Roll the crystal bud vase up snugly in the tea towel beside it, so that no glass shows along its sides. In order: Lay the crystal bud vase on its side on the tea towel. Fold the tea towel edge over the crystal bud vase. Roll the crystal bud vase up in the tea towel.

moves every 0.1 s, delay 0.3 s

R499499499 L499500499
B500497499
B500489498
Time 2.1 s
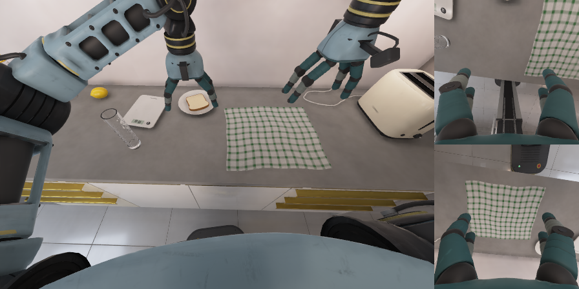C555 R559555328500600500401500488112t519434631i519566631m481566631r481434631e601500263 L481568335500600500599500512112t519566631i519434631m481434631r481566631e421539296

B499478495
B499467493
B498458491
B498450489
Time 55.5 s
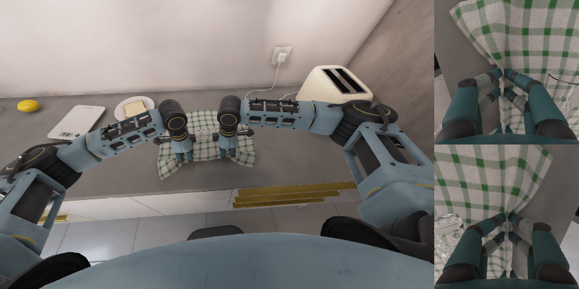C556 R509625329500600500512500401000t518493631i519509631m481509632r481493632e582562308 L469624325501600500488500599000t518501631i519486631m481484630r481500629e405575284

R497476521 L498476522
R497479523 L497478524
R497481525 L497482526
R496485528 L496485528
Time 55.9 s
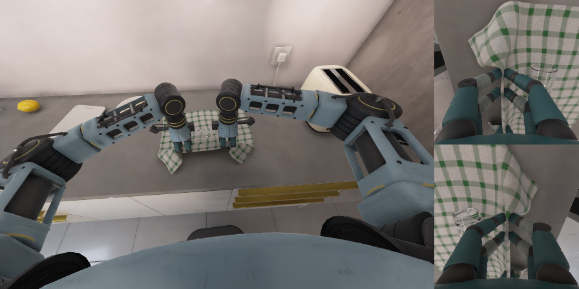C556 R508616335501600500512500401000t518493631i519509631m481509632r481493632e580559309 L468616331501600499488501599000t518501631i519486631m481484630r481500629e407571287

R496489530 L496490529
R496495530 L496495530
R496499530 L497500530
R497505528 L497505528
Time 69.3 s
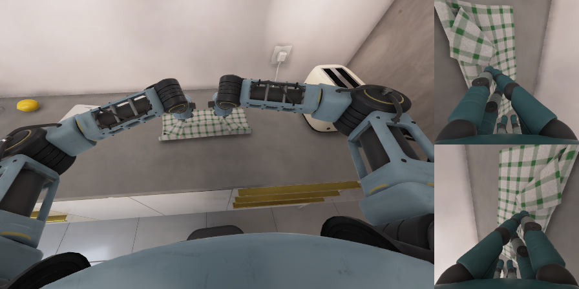C556 R502604366487576563516565425000t518519629i519530641m481511640r481488640e582557309 L469604362498576564498436576000t518481629i519471641m481488640r481510639e404567286

R496502491521498505500t500516488 L506502493522503500500t500486490
R496503491521498505500t500515490 L506504493522502500500t500485489
R495506492521498505500t500516488 L507506493522502500500
R495508492521498505500t500515490 L506508493521502500500t500485490
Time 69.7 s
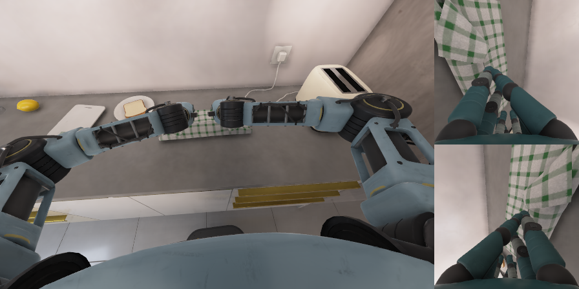C556 R500605364482559578513580442000t518520629i519530641m481510640r481488640e585560307 L470605360499560580499420560000t518481629i519470641m481488640r481510639e402571283

R495509492520498505500t500516488 L506509494521502500500
R496510493519498505500t500515490 L505510494520502500500
R496509494516498504500t500516488 L505509494517502500500t500485489
R497507494513498504500t500515489 L504507495513502500500t500486490
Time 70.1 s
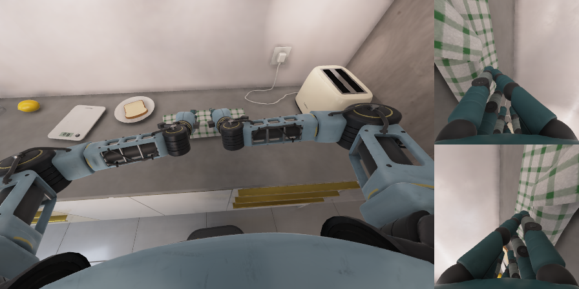C556 R499607362478539589510592462000t518520629i519530641m481510640r481488640e585567306 L472607359501539592501408539000t518481629i519470641m481488640r481510639e401577280

R498505495509499503500t500516488 L504505496509501499500
R499502497t500516489 Lt500485489
Rt500516488
R500500499501500500500t500516489
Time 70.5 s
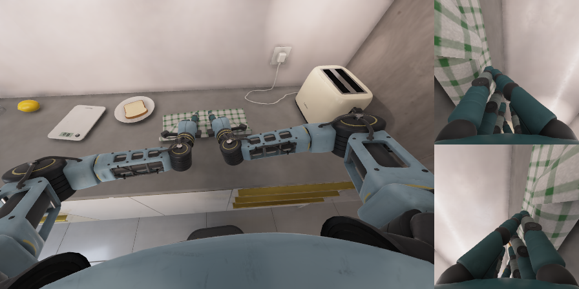C556 R497609360474523594506597478000t518519629i519530641m481510640r481488640e584572305 L474609357503522597501403522000t518481629i519470641m481488640r481510639e402581278

Lt500484489
Rt500515489
Rt500516488
Rt500515490 Lt500486491
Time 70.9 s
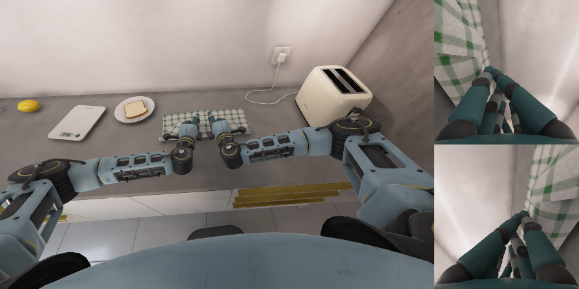C556 R497610360474519595505598481000t518520629i519530641m481510640r481488640e583573305 L474610357503519598500402519000t518481629i519470641m481488640r481510639e403582278

Rt500516489
R500499500t500515489 L500499500t500485490
Lt500486491
Rt500516489
L500499499t501485490
Rt500515489 Lt501486491
Rt500514490
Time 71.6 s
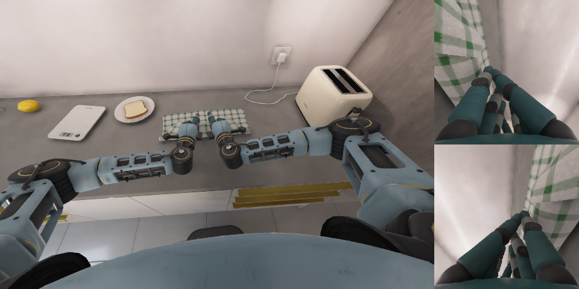C556 R497610360474519595505598481000t518519629i519530641m481510640r481488640e583573305 L474610357503519598500402519000t518480629i519470641m481488640r481510639e403582278

Rt500516489 Lt500485490
R500501499t500515489 L500501499t500486491
R500502498t500515490 L500502498t500485490
R500504498t500516489 L500503498t500487491
R501503498t500515490 L500503498t500485490
R501503498t500515489 L500503498
Rt500514490 Lt500486491
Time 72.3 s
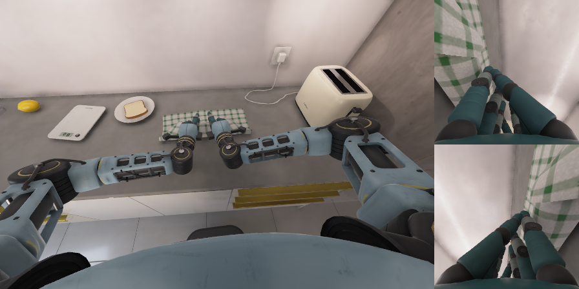C556 R497610360474519595505598481000t518520629i519531641m481510640r481488640e583573304 L474610357503519598500402519000t518480629i519470641m481488640r481510639e403582278

R500501499t500515489 L500502498
R500501499t500514490 Lt500485490
R500501499t500516489 L500502499
R500501498t500514490 Lt500487491
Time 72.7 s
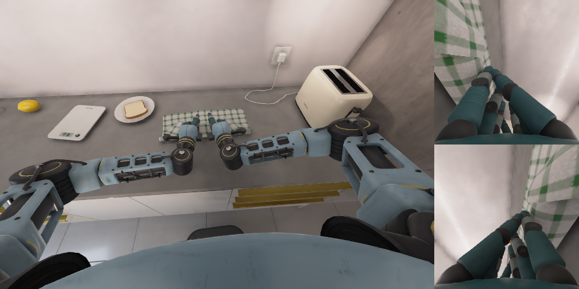C556 R497611360474519595505598481000t518520629i519531641m481510640r481488640e583573304 L474611357503519598500402519000t518480629i519470641m481488640r481510639e403583278

R500501498t500515489 L500502499
R500501498t500514490 Lt500485490
Rt500516489 Lt500486491
Rt500514490
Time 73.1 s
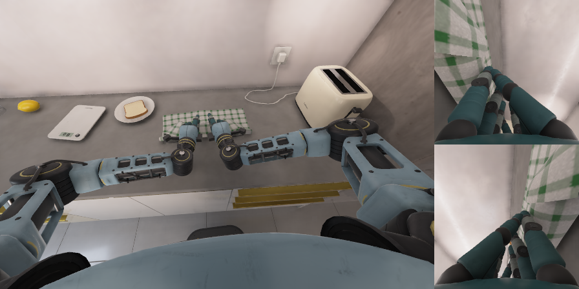C556 R497612360474519595505598481000t518520629i519531641m481510640r481488640e583574304 L474612357503519598500402519000t518480629i519470641m481488640r481510639e403583278

Rt500516489 Lt500485490
Rt500514490i500479498
Rt500515489i500476498 Lt500487491i500520498
Rt500514490i500473497 Li500523498
R500500499t500515489i500471496 Lt501486490i500525497
Rt500514490i500477498 L500500498i500528496
R500501499t500516489i500479498 L500501498t500486491i500530496
R500501499500500499500t500515490i500480498 Li500522498
R500502500t500516489i500477498 L500501500i500517499
R500502501t500514490i500475497 L500502501t500485489i500521498
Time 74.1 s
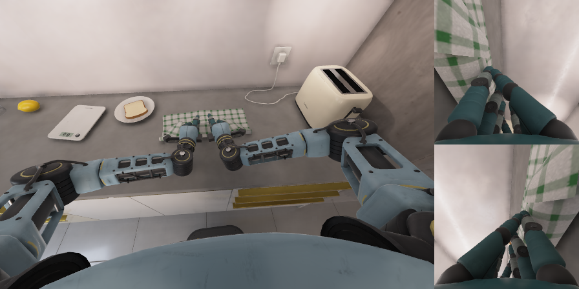C556 R497612360474519595505598481000t518520629i519531641m481510640r481488640e583574304 L474612357503519598500402519000t518481629i519471641m481488640r481510639e403583278

R500501504t500515489i500474497 L500502504i500523498
R500502507t500514490i500470496 L499502507t500486490i500525497
R499502509t500515489i500470496 L499502509i500527496
R499502510t500514490i500466494 L499502510i500528496
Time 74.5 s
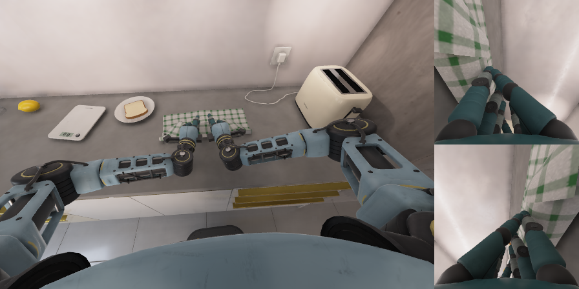C555 R497612360474519595506598482000t518520629i519530641m481510640r481488640e582574305 L474612357503519598501402519000t518481629i519470641m481488640r481510639e403583278

R499502510t500516488i500464493 L499502510i500530495
R499502510t500515489i500463492 L499501510i500532494
R499501510t500517488i500461491 L499502510i500534493
R499502510t500517488 L499502510500500500500i500535492
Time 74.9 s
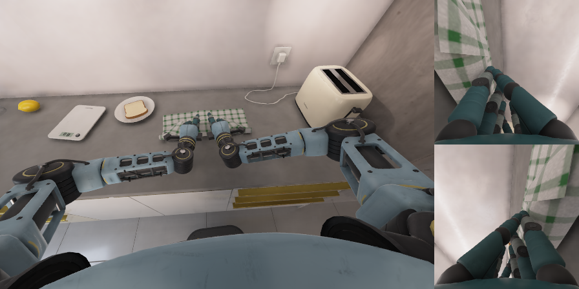C555 R497613363474519595506598481000t518519629i519529641m481510640r481488640e582574305 L474613360503519598501402519000t518482630i519472641m481488640r481510639e404583279

R499502510t500517488i500460490 L499502510i500537491
R499502510i500458489 L499502510t501483488i500538490
R499502509t500518487i500457488 L499502510i500539489
R499501509t500518488i500456487 L499501510i500540489
